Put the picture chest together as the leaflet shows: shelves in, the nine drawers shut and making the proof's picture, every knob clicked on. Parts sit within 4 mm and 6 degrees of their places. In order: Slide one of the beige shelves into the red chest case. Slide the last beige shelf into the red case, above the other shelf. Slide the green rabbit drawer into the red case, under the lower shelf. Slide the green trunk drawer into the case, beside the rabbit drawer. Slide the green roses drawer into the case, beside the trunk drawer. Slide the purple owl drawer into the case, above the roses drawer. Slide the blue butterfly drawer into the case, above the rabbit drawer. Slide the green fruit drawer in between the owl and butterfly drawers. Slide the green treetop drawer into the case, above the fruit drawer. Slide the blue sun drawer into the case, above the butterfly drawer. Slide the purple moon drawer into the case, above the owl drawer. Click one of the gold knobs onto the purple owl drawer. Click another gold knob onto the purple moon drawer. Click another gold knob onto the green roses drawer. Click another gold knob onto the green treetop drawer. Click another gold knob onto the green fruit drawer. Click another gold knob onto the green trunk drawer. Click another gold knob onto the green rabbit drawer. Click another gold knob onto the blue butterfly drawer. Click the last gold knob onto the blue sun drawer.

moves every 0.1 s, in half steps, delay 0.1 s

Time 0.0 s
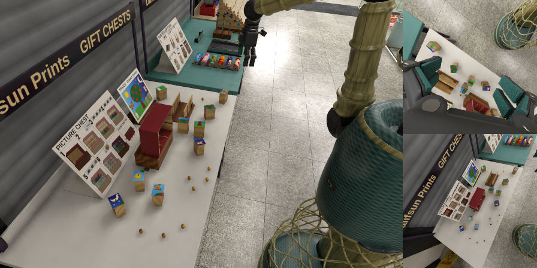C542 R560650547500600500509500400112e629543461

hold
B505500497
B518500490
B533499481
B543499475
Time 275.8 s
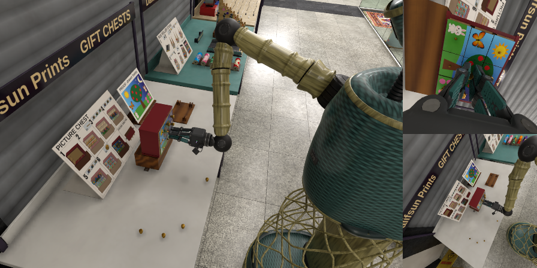C542 R478713483403500524500400500009e534614537

R494500499
R494498499
R496498501
R496500501
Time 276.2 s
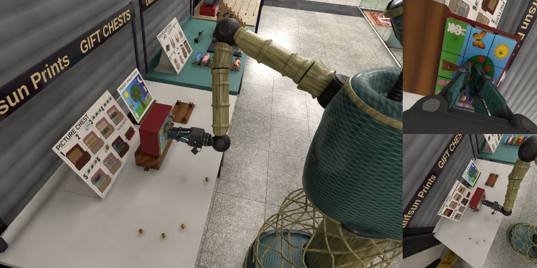C542 R477713483403500524500400500009e534613536

R496500501
R496498501
R496500501
R494500502
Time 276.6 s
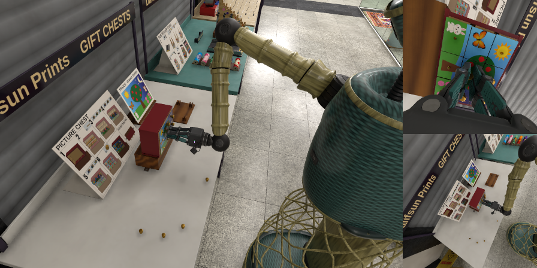C542 R476713483403500524500400500009e534613537

R494500502
R491500501
R489500502
R488500503
R486500504
hold
R497500499
hold
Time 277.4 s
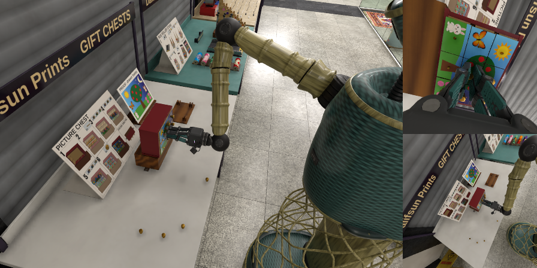C542 R476713483403500524500400500009e534613537

R497500499
hold
hold
hold
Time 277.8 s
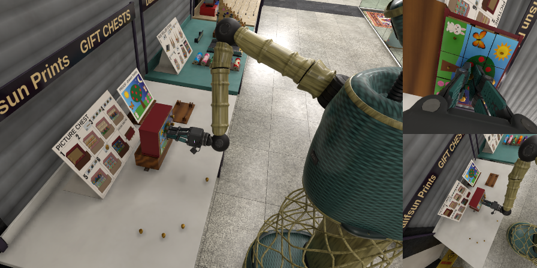C542 R476713483403500524500400500009e534613537

R500500500
R502500499
R504500499
R506500498
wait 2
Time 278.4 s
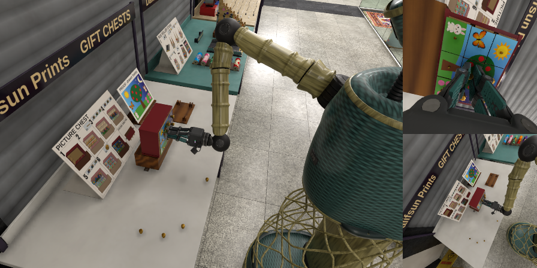C542 R476713483403500524500400500009e534613537

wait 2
R497500499
R494500499
R496500501
R496500501
R496500501
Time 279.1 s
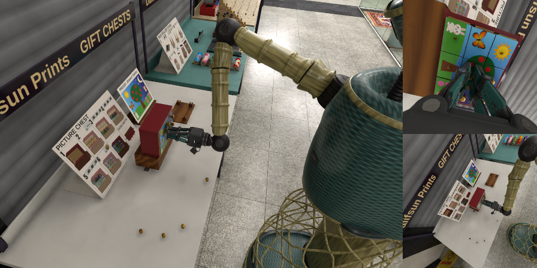C542 R476713483403500524500400500009e534613537

R500500500
hold
hold
hold
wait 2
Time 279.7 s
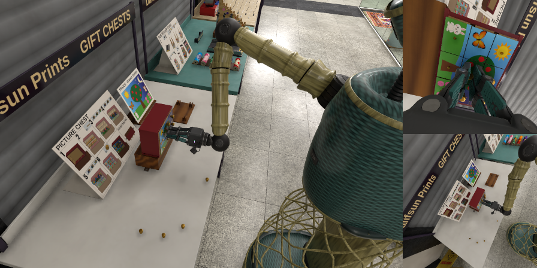C542 R476713483403500524500400500009e534613537

R500500500500500500517
hold
hold
hold
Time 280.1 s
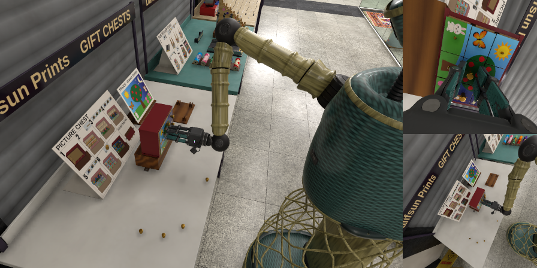C542 R476713484403500524500400500027e534613537

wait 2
R524500493499500498500
R546500486498500494500
R549504480495500482500
R543508474493500471504
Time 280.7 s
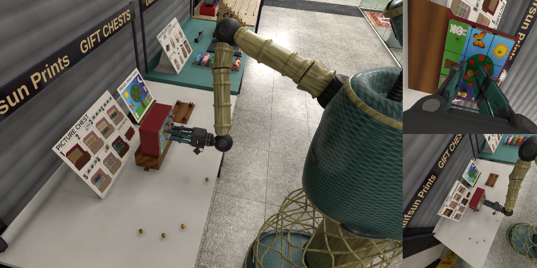C542 R481714482403502524498400501027e535613537

R538512470491500465500
R534516468492500462500
R531516467490500463500
R530516466490500463500
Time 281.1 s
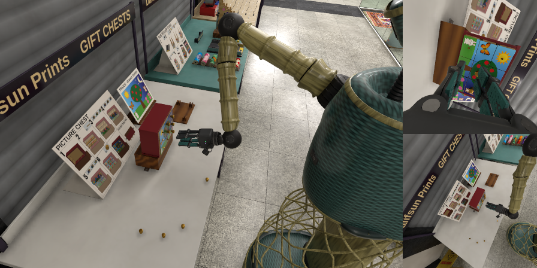C542 R489716476407527523473404506031e538608539

R530516466492498462500
R530516466492498462500
R530516466490500463503
R530518466490500463500
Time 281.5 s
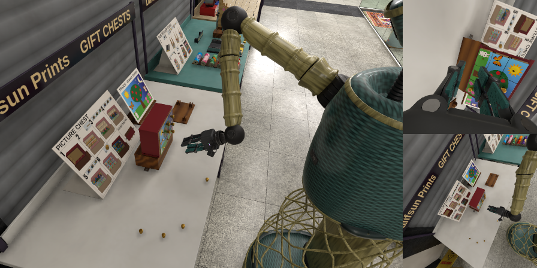C542 R496720469418553520448415512031e540601539

R532516465492500462500
R532516465491500461497
R532516465490500463500
R530518466490500463500
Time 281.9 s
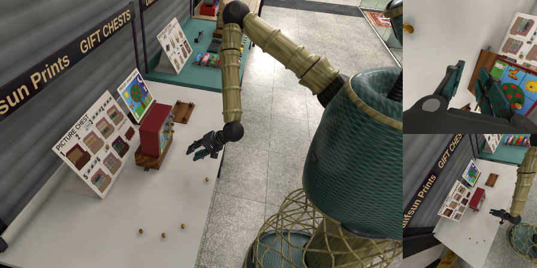C542 R503724461436575516427434518031e541595537

R530520466492500462500
R530520466492500462500
R528522467490500463500
R528526470490500463500
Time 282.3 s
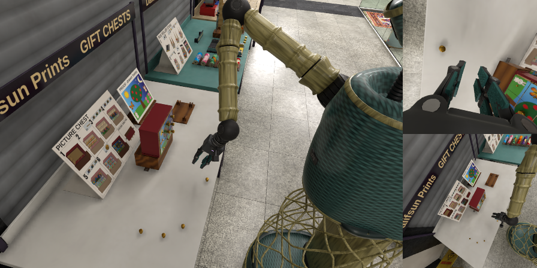C542 R510729454459591510412458521031e540590532

R529528471491500461500
R529528471492500462500
R522524476492500469500
R516522485493500476500
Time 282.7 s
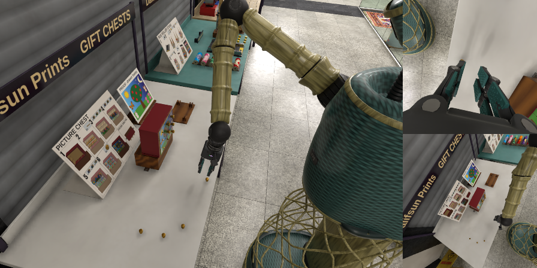C542 R517734447486599504404485523031e536589525

R508522495496500483500
R503520498498500489500
R502512499
hold
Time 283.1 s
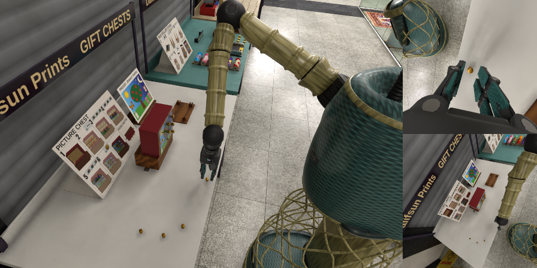C542 R519739445499600500403499524031e534592524

hold
hold
R498508501
R496518501500500500497
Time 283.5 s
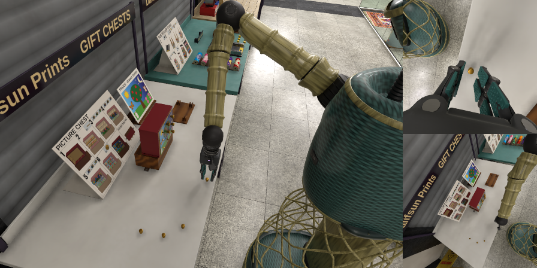C542 R519740445500600500403500524031e534593524

R497522499
R500522500500500500495
R502518499
R502512499500500500497
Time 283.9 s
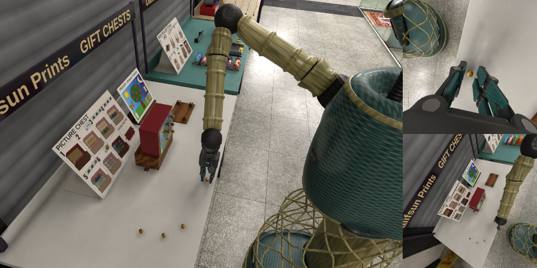C542 R519743445500600500403500524025e532596523

R500508500
R500506500
hold
hold
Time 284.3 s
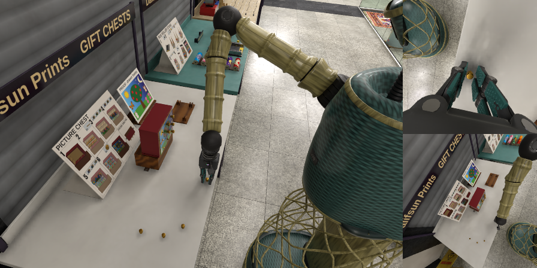C542 R519746445500600500403500524021e531598523

R502498499500500500479
hold
hold
hold
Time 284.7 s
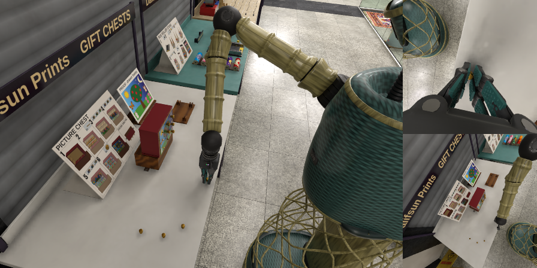C542 R519746445500600500403500524010e531598523

hold
hold
R497480499501500504500
R494462502502500511500e515474509
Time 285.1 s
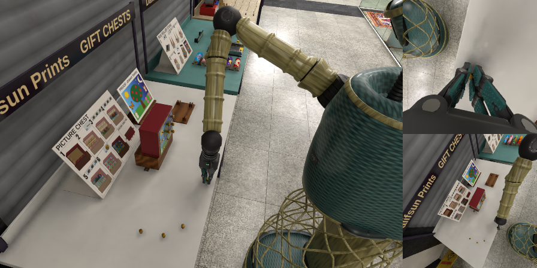C542 R519746445500600500403500524010e531598523

R484462505507500522500
R472472511510500529500
R466480518510500534500
R464480521510502537500
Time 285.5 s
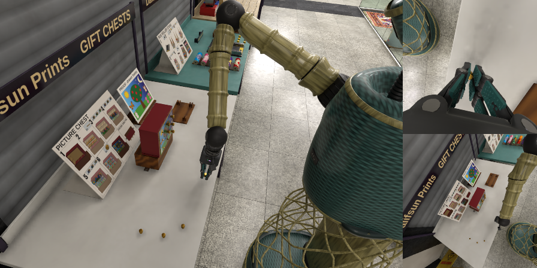C542 R516739446485599504404485523009e533592523

R466480525511502538500
R465480528511500538500
R465482530510500537500e503520519
R466482532511500536500
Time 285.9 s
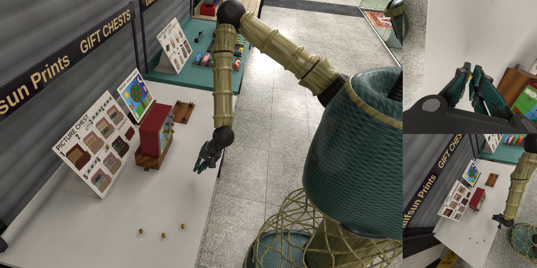C542 R508735452459590512412457522009e534592525

R468482535511500536500
R466482536510500537500
R469482537511500538500
R472484538511500538500
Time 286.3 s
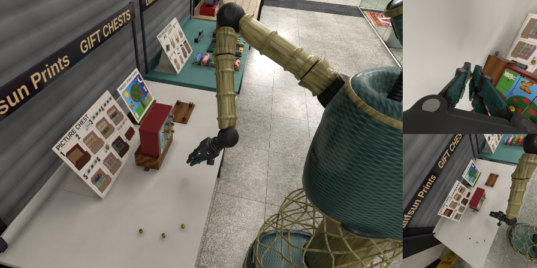C542 R500731459437576518426435518009e535596529

R472486538510500537500
R474486536510498537500
R476486537510498537500
R476488537510500537500
